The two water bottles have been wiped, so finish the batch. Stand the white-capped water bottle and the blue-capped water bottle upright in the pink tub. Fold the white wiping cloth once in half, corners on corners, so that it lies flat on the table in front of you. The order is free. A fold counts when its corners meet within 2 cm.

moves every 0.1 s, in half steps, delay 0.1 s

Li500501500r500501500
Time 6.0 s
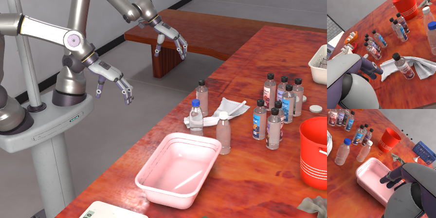C530 R443707631500600500596500472106t516488636i528615637m506616638r482616634 L494717741500600500404500529106t517512636i528385637m505384638r482384634

R493502498500498500500t500502501i500499501m500499500r500498500 L505500484t500497501i500502501m500501500r500502500
R484502492500494500500t500509502i500495501m500497500r500494500 L511500457499500498500t500492502i500504501m500503500r500505500
R476504488498490501500t500504501m500495500r500495500 L517498433499502496500t500496501m500505500
R469504485498486501500t500503501m500499500r500496500 L520498416498502494500t500491502i499508501r500505500
R465506483500486500500t500512501i500495501m500497500r500496500 L523500406497502492500t500499500i500502500r500502500
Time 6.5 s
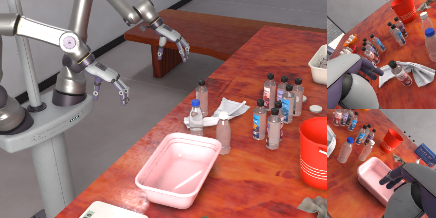C530 R439708629500600499597500478101t517494637i528610638m505612638r483611634 L497717730502600500404502529101t517506637i528390638m505388638r483389634

R465504483500486500500t500502500i500498500m500497500r500498500 L523498406497502492500t500497500m500501500r500505500
R465504483500486503500t500501499i500497500m500495500r500495500 L524498408498500494500t500488501i500505501m500505500
R464506482500486503500t500499498i500498499m500495500r500495500 L524498405496500495500t500501499i500501500m500503500r500502500
R465506483498486501500i499492499m500490500 L524498405495502494500t500500499i500502499m500505500r500504500
R464506482498486501500t500504500i500496500m500495500r500495500 L524498405497502492500t500502499i500501499m500505500r500504500
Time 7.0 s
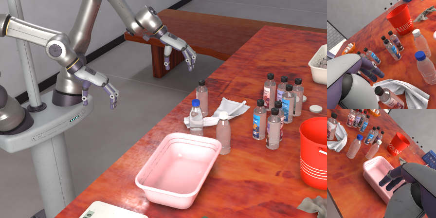C530 R429710624500600499600500491090t517499637i527605638m506606638r483604634 L504716704507600498405507530089t517499638i527395639m506393638r483394634

R465506483498484501500t500506500i500495500m500495500r500495500 L524498405497502492500t500498499i500503499m500505500r500505500
R465506483500484503500t500507500i499494500m500495500r500495500 L524498405497502492500t500497500i500505500m500505500r500505500
R464504482500486503500i499490500m500490500r500495500 L525500407497502492500t500496500i500505500m500505500r500505500
R463506480498486501500t500506500i500496500m500495500r500495500 L524502405497502492500t500495500i499506500m500505500r500505500
R456508478501482502500t500510500i499493500m500492500r501491500 L521514420498500494500i500505500m500505500r500504500
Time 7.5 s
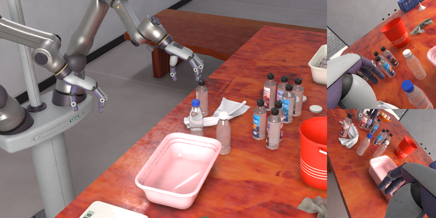C530 R419711619499600497600501506071t517507637i526594638m505595638r484597634 L511716677513599495406514531080t517497637i527400638m505401638r484402634

R451510471501476502500t500512500r501488500 L518532440499500496500t500496500i500504500m500504500
R453512470501476502500t500511500i499490500m500490500r501488500 L514546465t500493500i500505500
R460512473503480500500t500502500i500498500m500498500r500495500 L509548488t500485499i499509500m500505499
R473508480503486500500t501512499i499492499m500495499r500497500 L505536496t500498500i500502500m500501500
R490502493t499500500i500497500m500497500r500497500 Lt500505500i500497500m500499500
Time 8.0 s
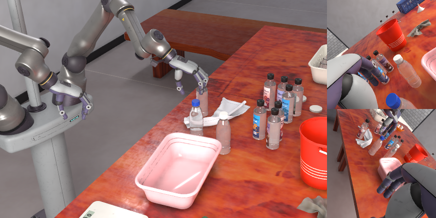C530 R407714612500600498597501525050t517519637i526586638m506586638r485583634 L514726666516599495406516531059t517484637i526410638m505407637r484405634

R499500498500498503500t500503500i500495500m500495500
Ri500499500m500499500
R500500500500500500500t501515497i499492498m500497499 L501500502t499500500i500501500m500501500
Rt500503500i500497500m500499500 L503508500t500496500i500502500r500502500
Rt500510498i499493499m500495499 L504522499t500492500i500504500m500502500r500504500
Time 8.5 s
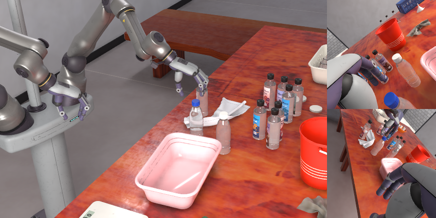C530 R407714612499600498596501527032t517530635i525577637m505581637r486580634 L515727666516599495406517531068t516491637i526406638m506406638r484405634

Rt499492502i500503501m500499501 L507532500t500499500i500501500m500501500
L509536498t500493500i500505500m500504500r500503500
L508538497t500501500i500502500m500503500r500502500
Rt500497500 L508534497t500496500i500502500m500501500
L506522498t500503500m500501500
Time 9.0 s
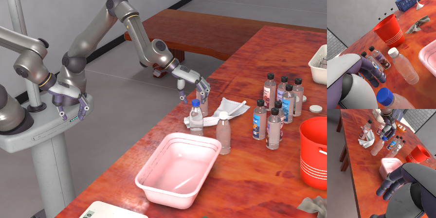C530 R407714612499600498596501527039t516524637i525579638m506580638r486580634 L517736665516599495406517531058t517485637i526411638m506410638r485409634

L503510500t500502500
hold
Lt500500499
Lt500495500i500505500m500505500r500505500
hold
Lt500495500i500505500m500505500r500505500
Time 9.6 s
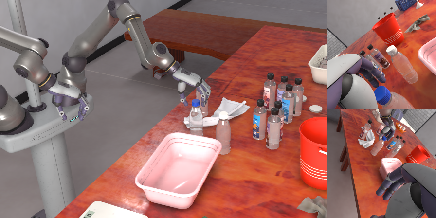C530 R407714612499600498596502527039t516523637i525579638m505580638r486580634 L517738665516599495406517531057t517485637i526412638m506411638r485411634

Lt500496500i500505500m500505500r500505500
Lt500496500i500505500m500505500r500505500
Li500505500m500505500r500505500
Lt500496500i500505500m500505500r500505500
Lt500496500i500505500m500505500r500505500
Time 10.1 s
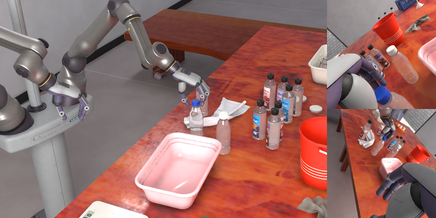C530 R407714612499600498596502527039t516523637i525579638m505580638r486580634 L517738665516599495406517531042t517478637i525420638m506420638r486419634

Lt500496500i500505500m500505500r500505500
Lt500496500i500505500m500505500r500505500
Lt500496500i499505500m500505500r500505500
Lt500495500i499505500m500505500r500505500
Lt500495500i499506500m500501500r500505500
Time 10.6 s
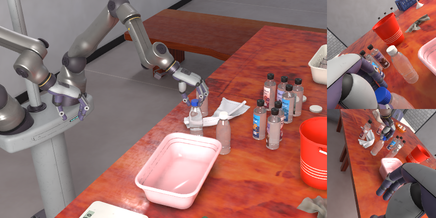C530 R407714612499600498596502527039t516523637i525579638m505580638r486580634 L517738665516599495406517531029t517473637i524428638m505427638r486427634

Lt500491498i500505499m500502499r500505500
Lt502477493i499512496m500507497
Lt503467487i499518492m500510495
Lt502475491i499515494m500509496
Lt502474491i499517494m500512496r500503500
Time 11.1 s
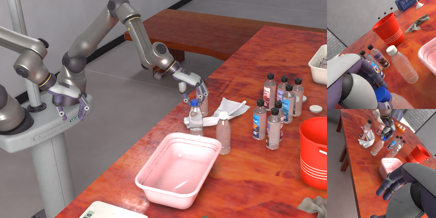C530 R407714612499600498596502527039t516523637i525579638m506580638r486580634 L517738665516599495406517531023t517469636i524430638m505428638r487433634

Lt502476492
hold
hold
L500488500
L500472500
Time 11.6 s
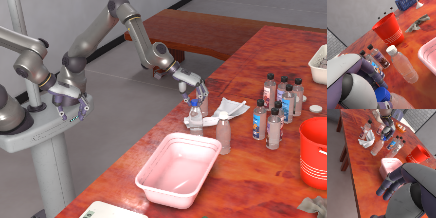C530 R407714612499600498596502527039t516523637i525579638m505580638r486580634 L517738665516599495406517531023t517469636i524430638m505428638r487436634

L500454497t502472490i499518494m500512495
L499444496t502469488i498520493m500513494
L498438491499502498500t503465486i498522492m500514494
L496434485499504498500t503464485i498523491m500515494
L497438482500504500500i498522491
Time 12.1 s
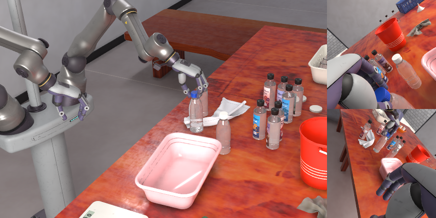C530 R407714612499600498596502527039t516523637i525579638m505580638r486580634 L517726664516599494407517532022t517469636i524431638m505428638r487436634

L497448482
L499466488502502499500
L498484494
hold
hold
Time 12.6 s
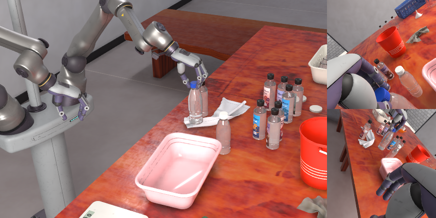C530 R407714612499600498596502527039t516523637i525579638m505580638r486580634 L516715661516599494408517534022t516469636i524431638m505428638r487436634

L500498497
L496490481500504500500
L487480460500508500500
L478470437500512500500
L474468422500516500500
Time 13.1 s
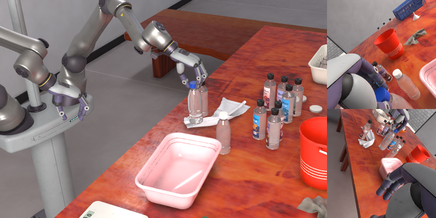C530 R407714612499600498596502527039t516523637i525579638m506580638r486580634 L515714656516599494409517537022t516469636i524431638m506428638r487436634

L470476413500516500500
L465486409499514498500
L463494406499514498500
L464500407500514500500t506464485m500516493
L463506410500512500500
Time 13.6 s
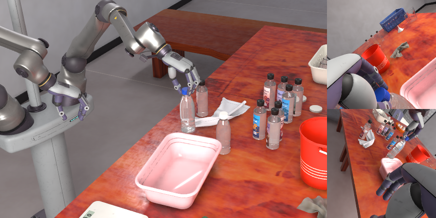C530 R407714612499600498596502527039t516523637i525579638m506580638r486580634 L506709632515598492415517549022t516468636i524432638m505428638r487436634

L465510412499512498500
L468524419499512498500
L472538429500510500500
L475546439500508500500
L478552444497508500500
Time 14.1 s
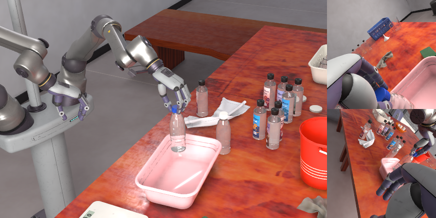C530 R407714612499600498596502527039t516523637i525579638m505580638r486580634 L497715609514599490421517559022t517469636i524431638m505429638r487436634

L478554444497508500500
L479552448500506500500
L484542462500504500500
L492534476
L498528487
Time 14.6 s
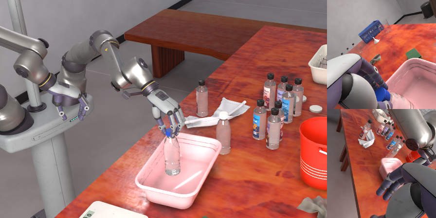C530 R407714612499600498596502526039t516523637i525579638m505580638r486580634 L491729595513599489425517563022t518469636i524432638m505429638r487436634

L498528491
L499526496500502500500
L498526497t503465486i498521492
L499514498t503467487i498520492m500515493
L499504498t502475492i499515495m500511495
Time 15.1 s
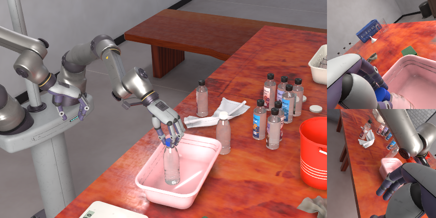C530 R407714612499600498596502527039t516523637i525579638m505580638r486580634 L491737593513599489425517564022t517469636i524431638m506429638r487436634

Lt501491498i500505499m500504499
L500504500t500501500i500499500m500499500r500499500
Lt500501500i500499500m500499500r500498500
Lt500499500i500501500r500499500
Lt500500499i500500499m500499500r500499500
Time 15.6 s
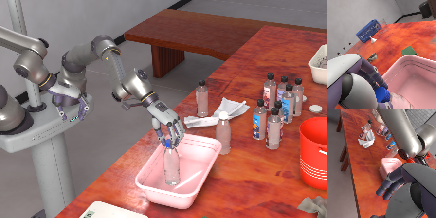C530 R407714612499600498596502527039t516523637i525579638m506580638r486580634 L490737593513599489425517564026t517471637i524429638m505427638r487435634

Lt500503500i500497500m500496500r500496500
Lt500506499i501492499m500493499r499490500
Lt500505500i501492499m500495499r499490500
Lt499502500i501494499m500499499r499491500
Lt499502501i500496500m500498500r499492500
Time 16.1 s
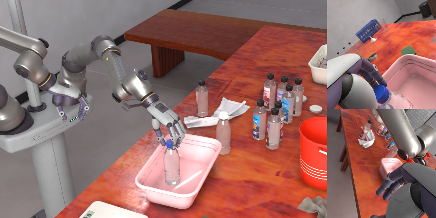C530 R407714612499600498596502527039t516523637i525579638m505580638r486580634 L490738593513599489425517564038t517476636i525422638m506421638r486426634

Lt500505500i500496500m500496500r499492500
hold
Lt500503500m500497500
Lt500502500i500498500m500497500r500497500
Lt500506500i501494500m500494500r499494500
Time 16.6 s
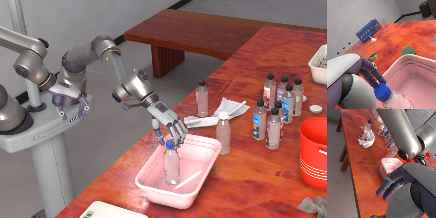C530 R407714612499600498596502527039t516523637i525579638m505580638r486580634 L490738593513599489425517564048t517481636i525416637m505417638r485416634

Li501494501
Lm500496500
hold
hold
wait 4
L498478501t500501500m500499500r500499500
